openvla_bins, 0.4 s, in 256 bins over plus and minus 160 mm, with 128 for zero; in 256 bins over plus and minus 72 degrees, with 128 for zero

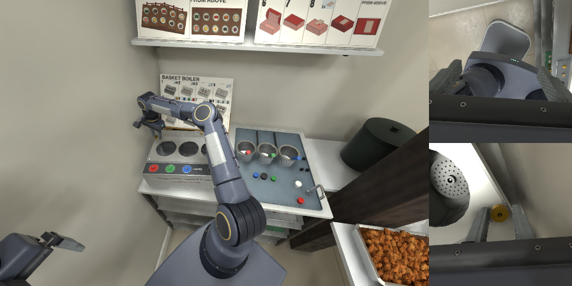R -319 -40 846, -11 65 75, -89 -40 21, 33. L -311 259 284, 0 66 75, 40 -69 61, 110. Base. Head -47 48. Camera 765, 0 -67 -75

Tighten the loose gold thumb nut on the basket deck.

129 128 129 123 154 157 32 128 128 128 128 128 128 255 128 128 128 128 128
